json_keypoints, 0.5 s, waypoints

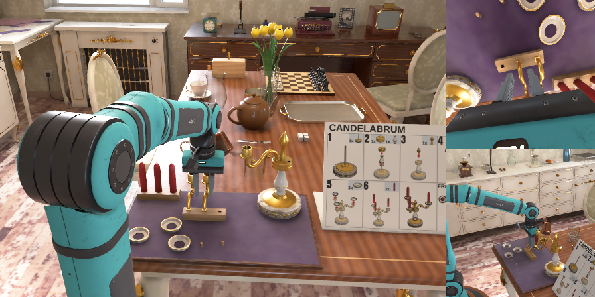R 484 -295 93, 0 0 -100, 41 91 0, 30. Camera -440 -2 730, 83 -31 -46, -35 -94 0
{"arm": {"points": [483.9, -295.5, 212.6, 473.5, -317.9, 92.6, 493.6, -272.5, 92.7]}}

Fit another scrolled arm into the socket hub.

{"arm": {"points": [484.5, -295.8, 190.6, 474.2, -318.2, 70.6, 494.3, -272.8, 70.6]}}
